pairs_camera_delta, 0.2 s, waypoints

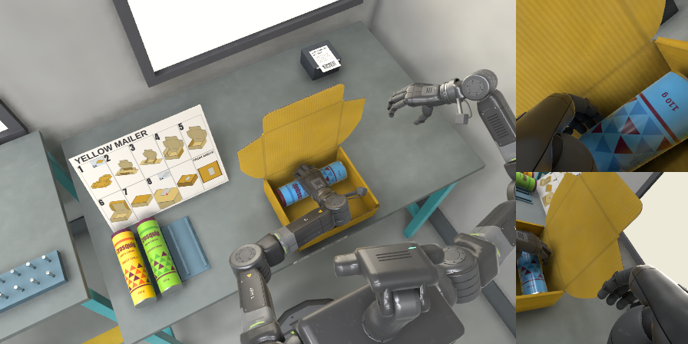R 427 -160 1244, -13 42 90, -94 -34 3, 60, tips 15 9 124, 21 84 125, 4 84 126, -12 85 122, -28 87 109. L 177 36 1438, -12 14 98, 41 91 -8, 75, tips 15 -2 125, 21 -92 125, 4 -91 125, -13 -91 122, -27 -93 108. Base. Camera 2112, -4 -47 -88

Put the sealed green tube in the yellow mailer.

R: position x=+0 y=+0 z=+0 grip=-1 thumb thumb_x=+0 thumb_y=+0 thumb_z=+0 index index_x=+0 index_y=+0 index_z=+0 middle middle_x=+0 middle_y=-1 middle_z=+0 ring ring_x=+0 ring_y=+0 ring_z=+0 | L: position x=-4 y=-17 z=-25 rotation rx=+10.2 ry=-4.6 rz=+2.0 grip=+1 thumb thumb_x=+0 thumb_y=+0 thumb_z=+0 ring ring_x=+0 ring_y=+0 ring_z=+0 little little_x=+0 little_y=+0 little_z=+0 | base forward=+0 left=+0 turn_left=+0.0
